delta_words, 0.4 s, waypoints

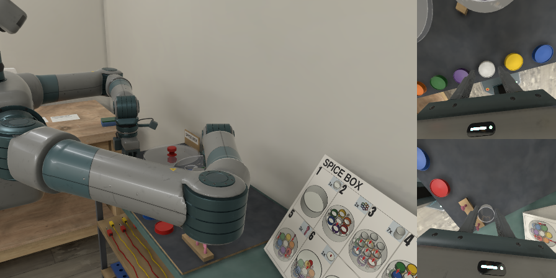R 31 591 889, 0 100 0, 99 0 -11, 46. L -250 599 1169, 0 100 0, 40 0 -92, 68. Base. Camera 646, 1 35 94, 100 -2 0

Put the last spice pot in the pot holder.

R left 1 up 55 away 84 tipaway 0 close 10 L right 0 tipaway 0 B500500500
